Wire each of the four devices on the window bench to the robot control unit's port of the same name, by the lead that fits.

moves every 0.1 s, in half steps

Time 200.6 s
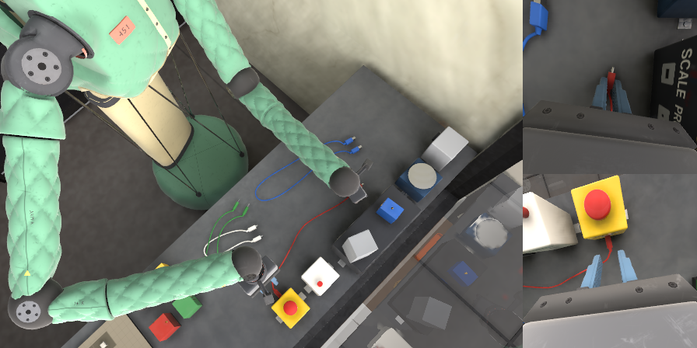C571 R480810263523594476428500431029e346729255 L554832346532593516549498413012e457796434

L494448497500506500500
L484432485500522500500
L473436471500538500500e517492500
L464448462500546500500
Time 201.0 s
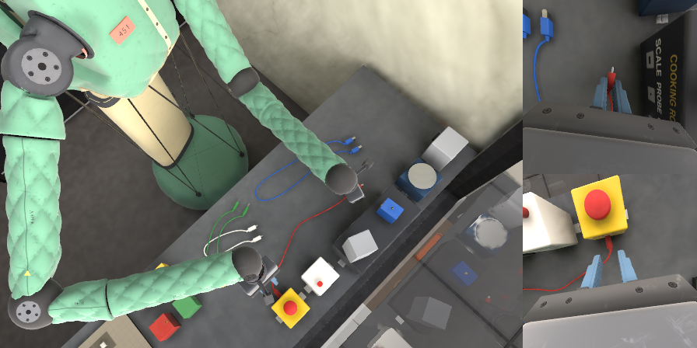C571 R480810263523594476428500431029e346729255 L551821342534593511536498407012e458795435

L460458458499552501500
L457470458499554501500
L457476458500552500500
L457480455500552500500
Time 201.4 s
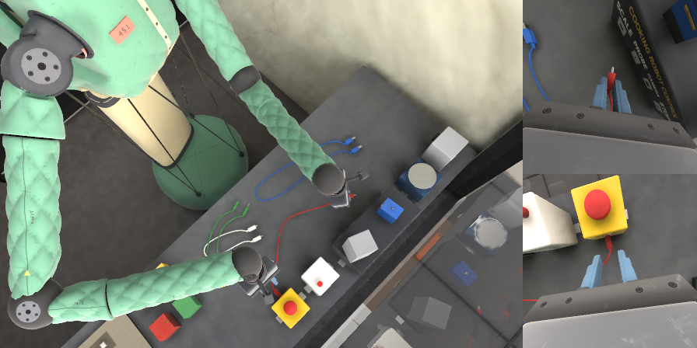C571 R480810263523594476428500431029e346729255 L542814333536593498499498400012e459796437

L456486454499554501500
L454494455499554501500
L453502457500552500500e518494501
L454508455500552500500
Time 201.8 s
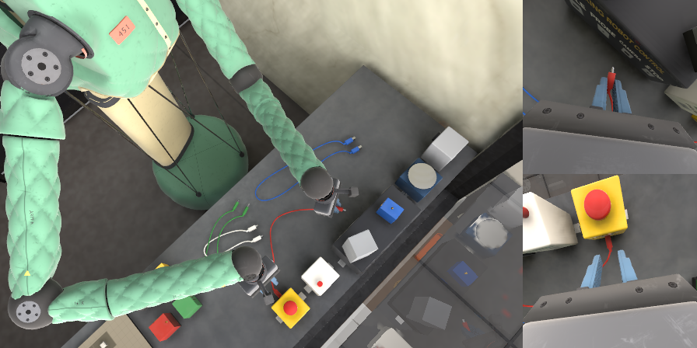C571 R480810263523594476428500431029e346729255 L533813323533593485462499407012e461796439

L454516452499554501500
L461526451499550501500
L473534451499544501500
L490536459499530501500
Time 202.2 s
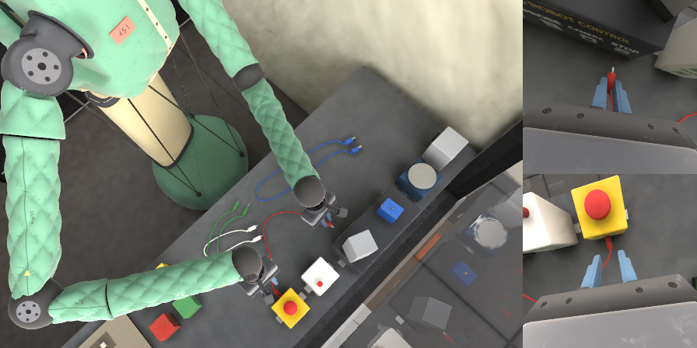C571 R480810263523594476428500431029e346729255 L525819312525594475432499427012e463795439

L504532470499514501500
L507520484499504499500
hold
hold
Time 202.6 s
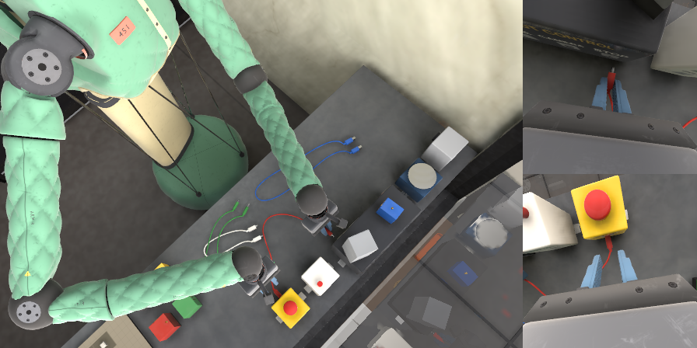C571 R480811263523594476428500431029e346729255 L526824307524593473427498431012e464794437

hold
hold
hold
L509496503501500501500
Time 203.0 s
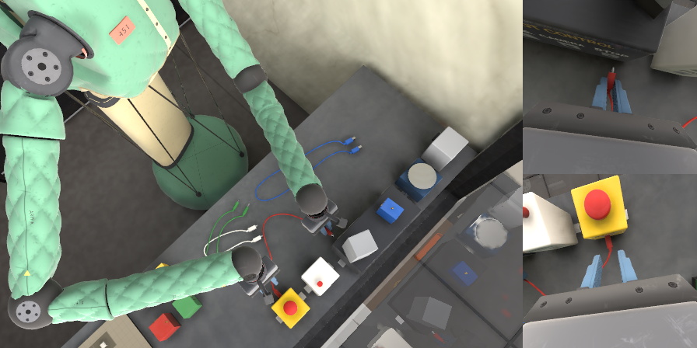C571 R480810263523594476428500431029e346729255 L526824308524593473427498431012e464794437

L517496505
L517496503
L513498498
hold
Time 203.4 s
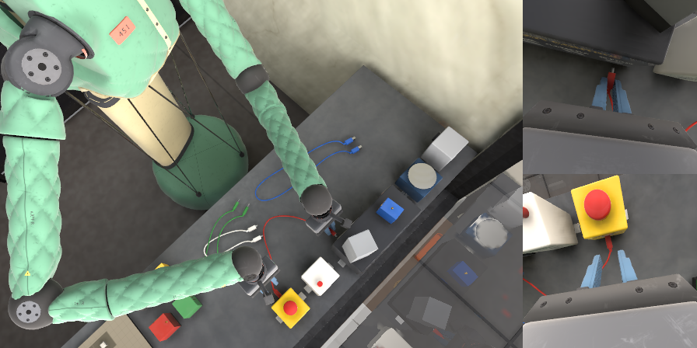C571 R480810263523594476428500431029e346729255 L529824307523594474427498431012e466792436

hold
hold
hold
L501496501
L504496499
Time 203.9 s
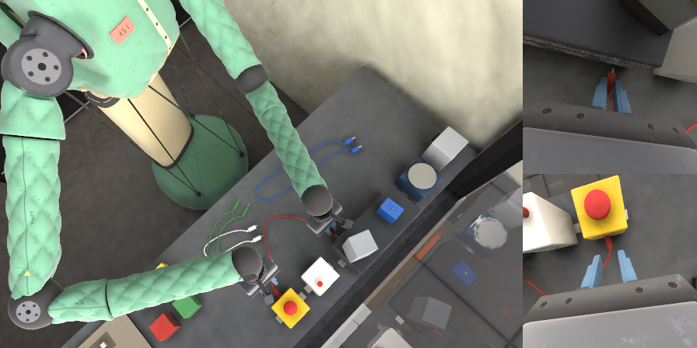C571 R480810263523594476428500431029e346729255 L530824307523594474427499431012e466792436

L510496493
L510498490
L507496493
hold
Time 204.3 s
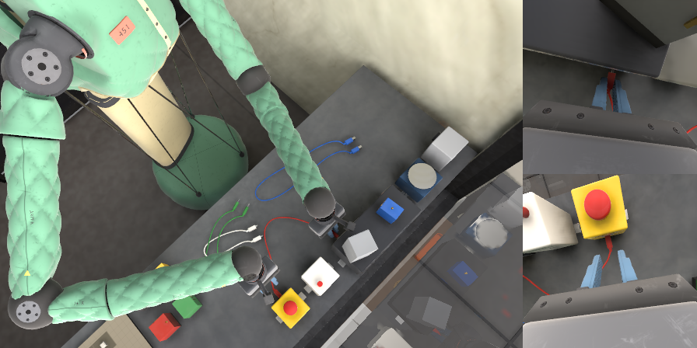C571 R480810263523594476428500431029e346729255 L531824305523594474428499431012e467791434

hold
hold
L506496497
L507496496
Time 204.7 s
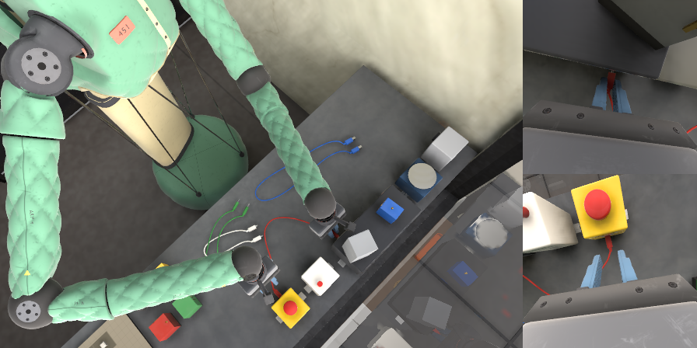C571 R480810263523594476428500431029e346729255 L531824305523594474428499431012e467790433

L507496496
L507498496
hold
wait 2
L500496503
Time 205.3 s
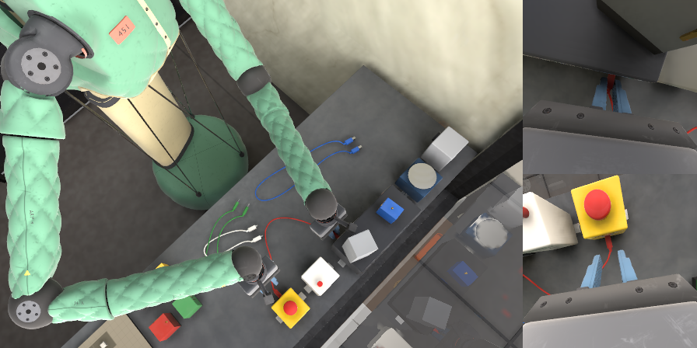C571 R480810263523594476428500431029e346729255 L532824305523594474427499431012e468790433

L497496506
hold
hold
hold
